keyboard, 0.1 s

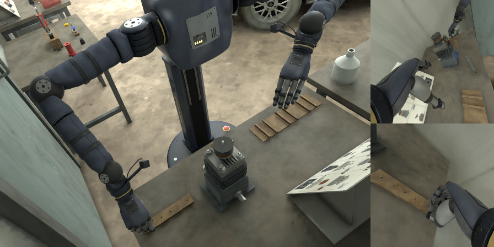R -263 869 358, 3 100 -4, 54 -5 -84, 2, tips 18 34 106, 19 58 108, 7 44 65, -10 41 58, -21 41 52. L 215 647 667, -14 98 -13, 50 18 85, 96, tips 15 14 122, 21 -109 123, 4 -109 124, -13 -109 121, -28 -107 100. Base. Camera 894, -12 74 66, 99 16 0

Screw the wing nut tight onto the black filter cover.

R> x2
